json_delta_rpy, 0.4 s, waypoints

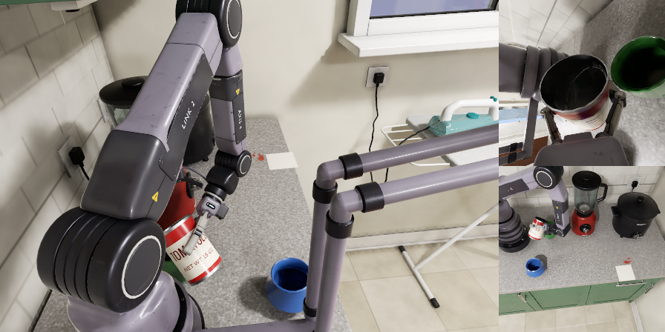R 174 -38 147, -71 52 -47, 68 31 -67, 71. Camera -241 -148 610, 82 -4 -57, -8 -100 -5

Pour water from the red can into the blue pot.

{"arm": {"position": {"x": 0.1, "y": -0.2, "z": 0.6}, "rotation": {"roll": -0.1, "pitch": 0.1, "yaw": 0.0}, "grip": 0.67}}
